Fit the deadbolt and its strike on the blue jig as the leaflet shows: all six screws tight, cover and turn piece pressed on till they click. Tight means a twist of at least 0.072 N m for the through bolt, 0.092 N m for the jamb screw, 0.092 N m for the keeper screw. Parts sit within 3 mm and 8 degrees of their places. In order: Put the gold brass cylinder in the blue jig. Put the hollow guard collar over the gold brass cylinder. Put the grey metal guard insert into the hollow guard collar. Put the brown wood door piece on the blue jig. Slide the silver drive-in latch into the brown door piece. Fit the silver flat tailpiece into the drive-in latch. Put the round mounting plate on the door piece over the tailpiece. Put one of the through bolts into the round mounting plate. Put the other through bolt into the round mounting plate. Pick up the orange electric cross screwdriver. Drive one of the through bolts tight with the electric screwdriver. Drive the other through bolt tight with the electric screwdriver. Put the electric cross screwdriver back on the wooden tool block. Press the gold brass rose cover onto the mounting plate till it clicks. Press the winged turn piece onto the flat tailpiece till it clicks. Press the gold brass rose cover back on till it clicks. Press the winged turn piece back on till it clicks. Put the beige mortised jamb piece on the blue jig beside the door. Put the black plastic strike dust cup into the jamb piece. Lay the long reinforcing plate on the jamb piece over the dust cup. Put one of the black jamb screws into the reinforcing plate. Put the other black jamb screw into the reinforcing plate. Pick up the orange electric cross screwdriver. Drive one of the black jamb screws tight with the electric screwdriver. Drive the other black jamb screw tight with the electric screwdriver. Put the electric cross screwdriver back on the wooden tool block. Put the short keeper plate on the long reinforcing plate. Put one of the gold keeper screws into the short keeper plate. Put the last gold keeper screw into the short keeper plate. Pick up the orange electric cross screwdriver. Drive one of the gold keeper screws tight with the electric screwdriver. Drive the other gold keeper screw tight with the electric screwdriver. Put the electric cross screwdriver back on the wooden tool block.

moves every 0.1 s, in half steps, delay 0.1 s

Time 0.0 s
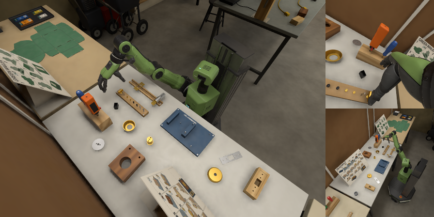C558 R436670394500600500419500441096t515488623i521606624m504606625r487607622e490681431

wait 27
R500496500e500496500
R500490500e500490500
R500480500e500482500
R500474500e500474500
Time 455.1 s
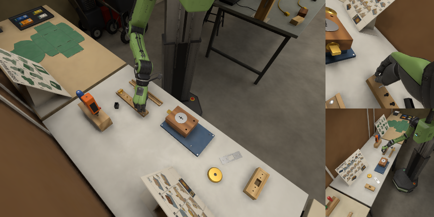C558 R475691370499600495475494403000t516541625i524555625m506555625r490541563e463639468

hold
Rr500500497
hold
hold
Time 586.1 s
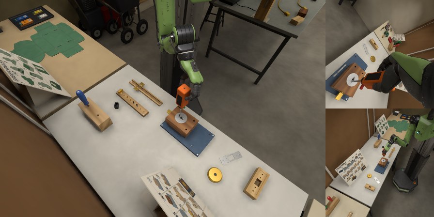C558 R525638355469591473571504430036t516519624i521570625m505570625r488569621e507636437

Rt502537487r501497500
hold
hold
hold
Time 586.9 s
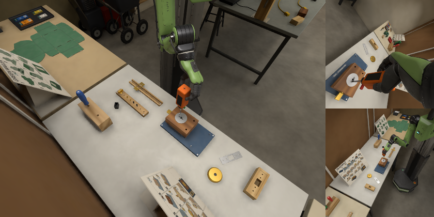C558 R525638355469591473571503430036t515519624i521570625m505570625r488570621e507636437

hold
hold
Rt505537487m499489496r500495499
R499508498
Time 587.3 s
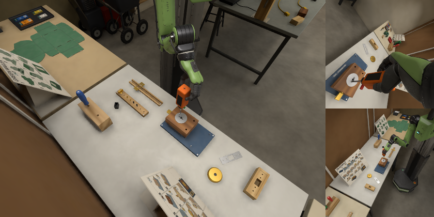C558 R525638355469591473571503430036t515519624i521570625m505570625r488570621e507636437

hold
hold
hold
R497508499
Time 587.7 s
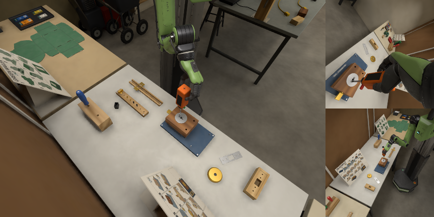C558 R525638355469591473571504430036t516519624i521570625m503570625r488569621e507636437

hold
hold
Rm501490497
hold
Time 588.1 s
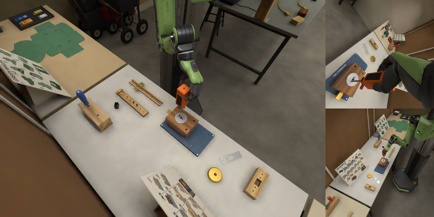C558 R525638355469591473571504430036t516519624i521570625m503570625r488569621e507636437

hold
hold
hold
R499508498
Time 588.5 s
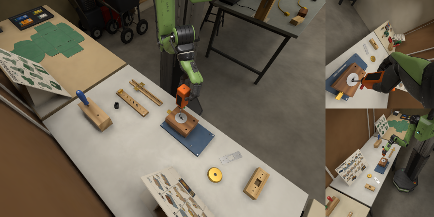C558 R525638354469591473571504430036t515519624i521570625m504570625r488570621e507636437

hold
hold
hold
hold
